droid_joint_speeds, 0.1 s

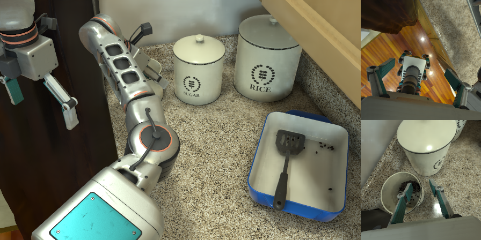R joints 96 4 -74 64 82 -111 -75, 790 -60 102, 60 -15 -79, -26 -97 0, 54. L joints 135 7 -90 90 -90 115 -134, 418 -31 233, 0 0 -100, 0 -100 0, 144. Torso joints 228. Camera 39 -581 766, 64 37 -67, 50 -86 0

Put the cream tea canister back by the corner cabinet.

[0.22, -0.03, 0.12, -0.05, 0.25, -0.27, 0.03, 0.63, 0.00, 0.00, 0.00, 0.00, 0.00, 0.00, 0.00, 0.00, 0.000]
